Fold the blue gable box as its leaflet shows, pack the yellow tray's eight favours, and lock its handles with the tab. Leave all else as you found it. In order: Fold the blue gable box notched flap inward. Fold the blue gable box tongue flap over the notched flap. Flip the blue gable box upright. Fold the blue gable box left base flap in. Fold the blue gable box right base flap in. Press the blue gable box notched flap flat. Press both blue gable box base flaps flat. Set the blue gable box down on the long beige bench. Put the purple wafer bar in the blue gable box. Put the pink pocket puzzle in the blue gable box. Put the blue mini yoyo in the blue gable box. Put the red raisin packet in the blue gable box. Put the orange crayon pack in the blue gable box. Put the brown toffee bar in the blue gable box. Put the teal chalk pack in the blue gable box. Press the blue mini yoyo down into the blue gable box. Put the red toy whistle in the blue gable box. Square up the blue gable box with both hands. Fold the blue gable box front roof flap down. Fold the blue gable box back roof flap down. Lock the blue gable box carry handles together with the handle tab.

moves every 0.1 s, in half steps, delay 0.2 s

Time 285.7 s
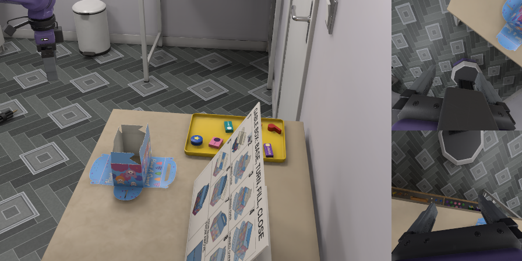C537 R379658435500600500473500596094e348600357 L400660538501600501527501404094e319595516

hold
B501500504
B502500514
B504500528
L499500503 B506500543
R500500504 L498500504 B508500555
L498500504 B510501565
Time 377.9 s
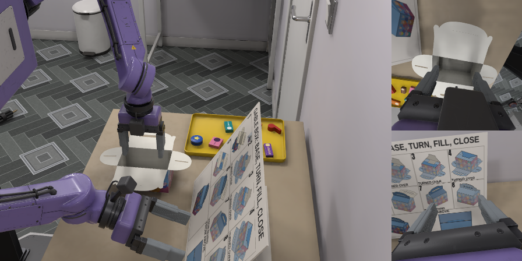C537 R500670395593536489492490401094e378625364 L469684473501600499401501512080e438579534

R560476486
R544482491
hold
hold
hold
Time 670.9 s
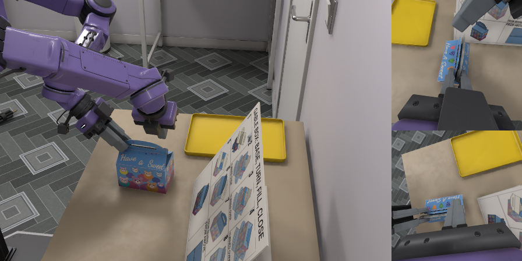C537 R481671478510588547598500479000e417578413 L458683479570570486479501402016e429630570

L500502504500500500497
L500502504
L500502504
L502500506
L502500506500500500492
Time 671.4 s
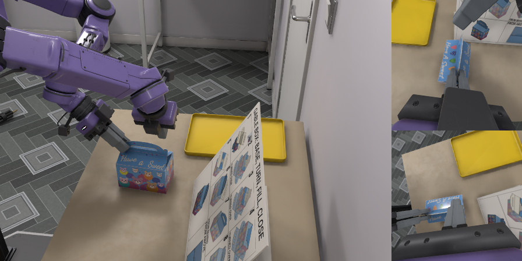C537 R482670478510588547598500479000e417578413 L459684480570570486479501402008e428631570

hold
L500500504
hold
hold
hold
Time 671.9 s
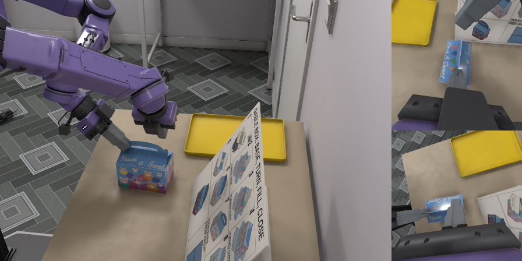C537 R481670478510588547598500479000e417578413 L459684481570570485479501402001e428631571

L498500501500500500514
L498500501500500500506
hold
L500498500
hold
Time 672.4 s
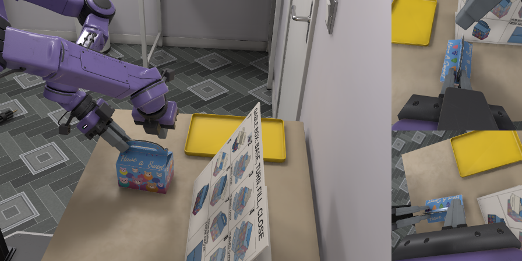C537 R482670478510588547598500479000e417578413 L459684481570570485479501402004e428631571

L502496499
L500496500500500500505
hold
L500498500
L500498500
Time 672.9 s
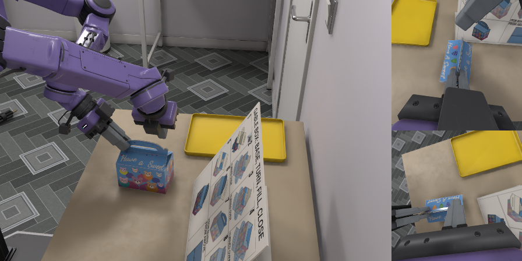C537 R482670478510588547598500479000e417578413 L459683481570570485479501402008e428630571

L500496500
L500496500
L500496500500500500503
L501496502
hold
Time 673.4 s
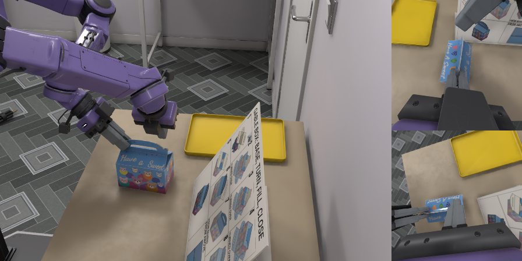C537 R482670478510588547598500479000e417578413 L459683481570570485479501402011e429630571

L500496500
hold
L499496498
L499496498500500500503
L500496500
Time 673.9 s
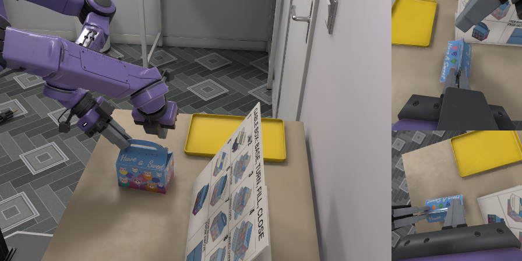C537 R482670478510588547598500479000e417578413 L459682481570570485479501402013e429630571

hold
hold
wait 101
R503504501 L496494500
R506508498e503514498 L492490503
R509514499 L488486503
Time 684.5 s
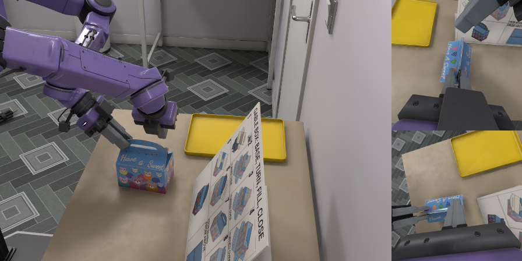C537 R482671478510588547598500479000e417578413 L459681481570570485479501402014e429629571

R512516497 L486484504
R512518497 L485484507
R513518499 L485484507500500500496
R507518500 L488484507
R504514502 L490486506
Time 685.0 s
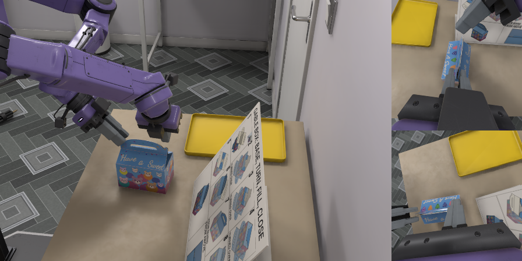C537 R484674477510588547598500479000e418582413 L456678482570570485479501402010e430627572

R501508502 L493490504
R500504500
hold
L498500501
hold
R500500500
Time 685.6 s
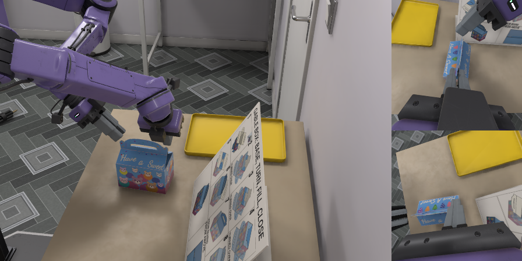C537 R484676477510588547598500479000e419583414 L455676483570570485479501402010e430626573

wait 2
R500502500
R499506498
R499508498
R499508498
R499506498
R499506498
hold
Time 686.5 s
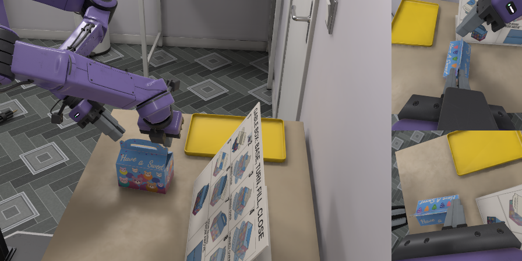C537 R484677477510588547598500479000e419584414 L455676483570570485479501402010e430626573

R501502497
R500500496
R498500494
R497500492
R496498490
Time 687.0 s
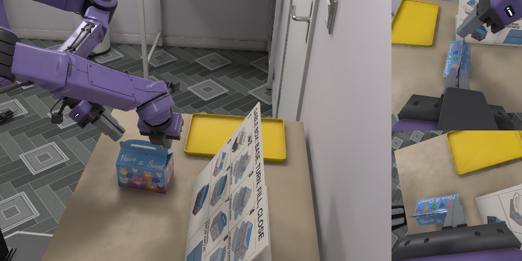C537 R484677477510588547598500479000e419585413 L455676483570570485479501402010e430626573

R494496490
R493496488
R493496488
R491496486
R490496488
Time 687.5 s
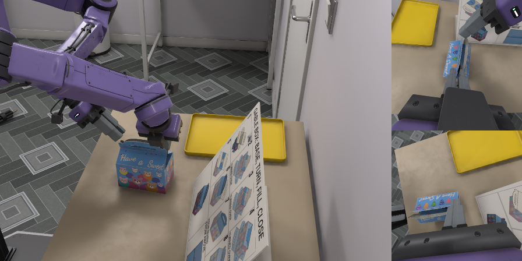C537 R483677475510588547598500479000e418583412 L455676483570570485479501402010e430626573

R490496488
R492496491
R495496492
hold
hold
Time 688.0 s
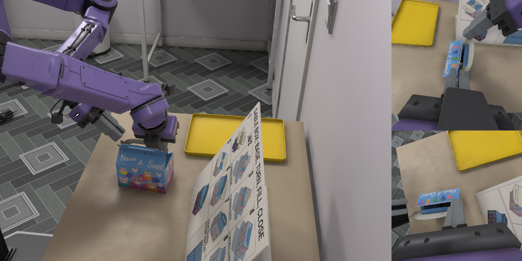C537 R482676472510588547598500479000e417582409 L455676483570570485479501402010e430626573

hold
hold
R499500498 L503502498
L506504498502500499500
R498500494 L510508496503500498500e499508491
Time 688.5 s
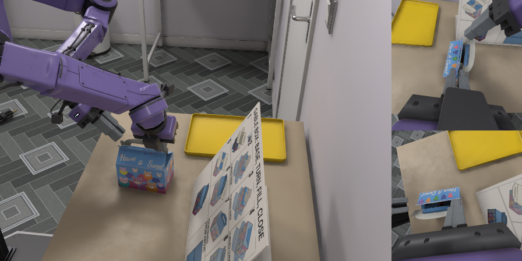C537 R481676472510588547598500479000e417582409 L455677483570570485479501402010e430626573

L512510497506500498500
R498500494 L514512496
L514512496504500500500
L514510496504500500500
R499500498 L512508497504500500500
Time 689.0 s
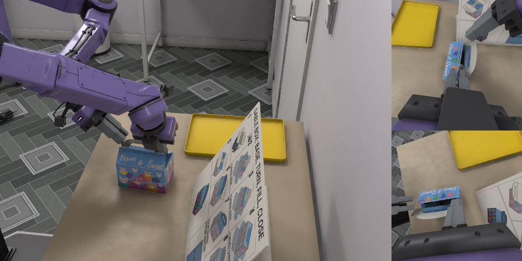C537 R481676471510588547598500479000e416582408 L457679482570570488479504402010e430627571

hold
L504502500502500499500
hold
L500500500500500500491
L499500498
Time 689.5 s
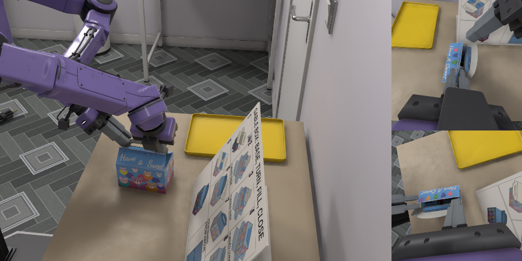C537 R481676471510588547598500479000e416582408 L459680482570570489479506402010e430627570

L499500498500500500500
hold
hold
hold
hold
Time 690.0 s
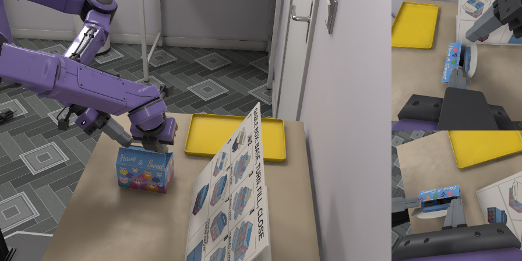C537 R481676471510588547598500479000e416582408 L459680482570570489479506402000e430627570

L499504498
L500506496
L500510496498500501500
L500510496
L500512496497500499500
L500514496497500499500
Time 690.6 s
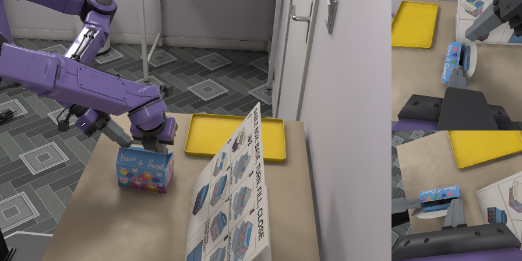C537 R481676471510588547598500479000e416582408 L459681481570570489479505402000e430628569

L500514496
L498514497498500501500
L499516498498500501500
L499518498498500501500e490516504
L500520500498500501500
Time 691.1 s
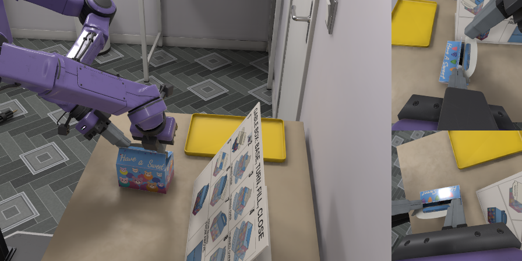C537 R481676471510588547598500479000e416582408 L458683480570570487479504402000e430629569

L501522502
hold
L501520502
hold
hold
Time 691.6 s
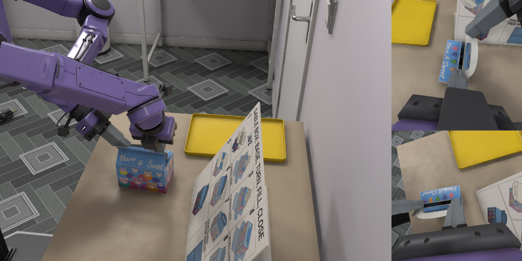C537 R481676471510588547598500479000e416582408 L458684480570570486479501402000e428631570

hold
hold
hold
hold
hold
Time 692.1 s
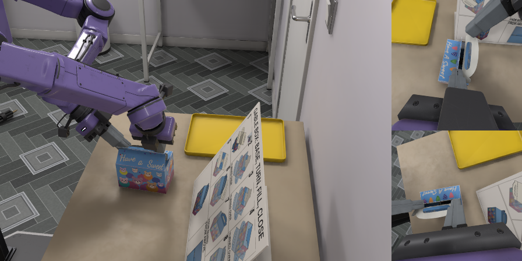C537 R481676471510588547598500479000e416582408 L458684480570570486479501402000e428631570

hold
hold
L501506502
L501502502
R504502502 L500498500
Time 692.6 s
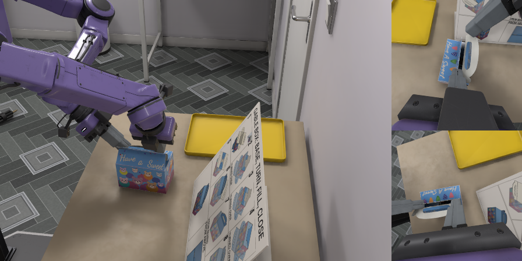C537 R481676471510588547598500479000e416582408 L458685480570570486479501402000e428631570

R504502507 L498494501504500500500
R507504512 L498492501
R508508516 L498492501
R510512520 L499492498
R509516522
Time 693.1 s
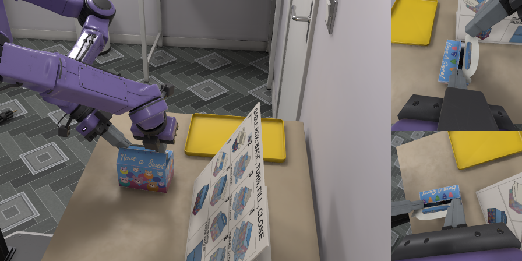C537 R482677472510588546598500479000e417582409 L459684481570571489481504402000e429630569

R508518521
R507518522
R504514510
R502510506
R500506500
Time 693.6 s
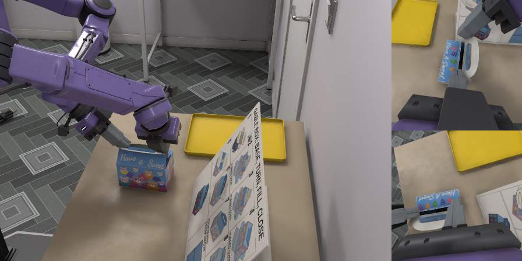C537 R483679475510588547598500479000e419585413 L459683480570570488480503402000e429630569

R500504496
R498502494
R497500492
R498498494
R498498494e496502490
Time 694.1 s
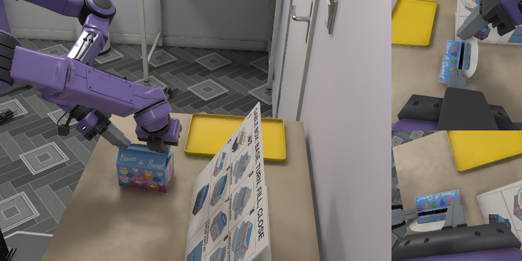C537 R483680475510588547598500479000e419585413 L459683480570570487479503402000e429630569

R498498494
R498498494
hold
hold
hold
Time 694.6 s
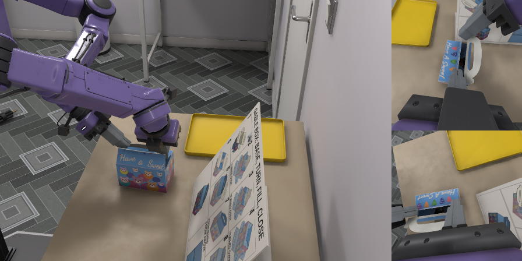C537 R483680473510588547598500479000e418585411 L459683480570570487479503402000e429630569

hold
L500502500
L499504498
L499506498
L499508498498500501500
L500510500
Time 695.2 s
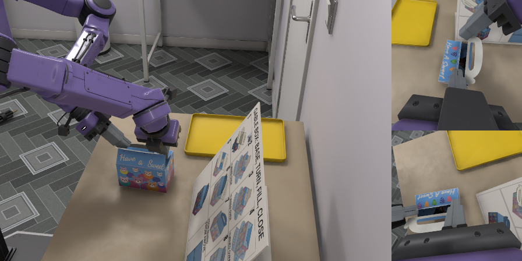C537 R483680474510588547598500479000e418585411 L458684480570570488479503402000e429630569

L500510500
L501510502497500499500
hold
hold
L500504500
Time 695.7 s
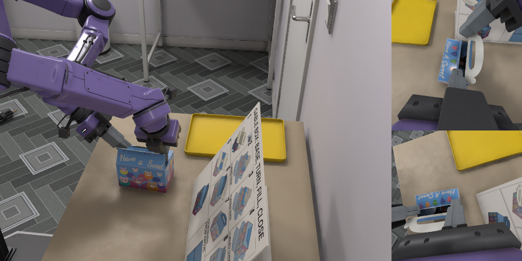C537 R483680474510588547598500479000e418585411 L458685480570570487479502402000e428631569

hold
hold
hold
hold
hold
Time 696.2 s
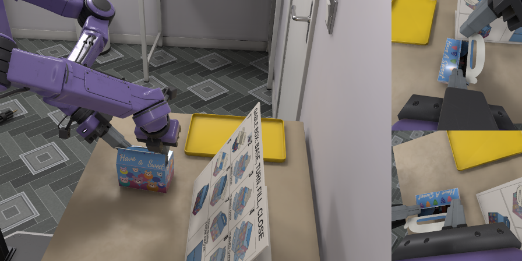C537 R483680474510588547598500479000e418585411 L459686480570570486479502402000e428631570

hold
hold
hold
hold
R499500503
